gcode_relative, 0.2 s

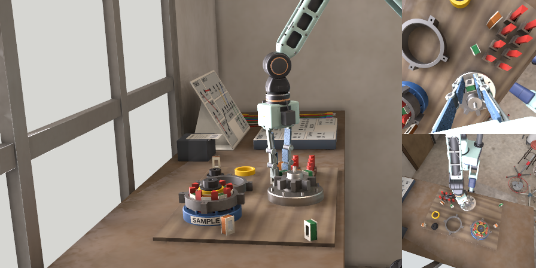R 467 136 73, 0 0 -100, -71 -71 0, 28. Base. Camera 272 1652 495, 26 -95 -20, -97 -25 -6

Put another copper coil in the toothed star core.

G91 G1 X1.4 Y-5.8 Z23.4 A0.0 B0.0 C0.8 S27.8
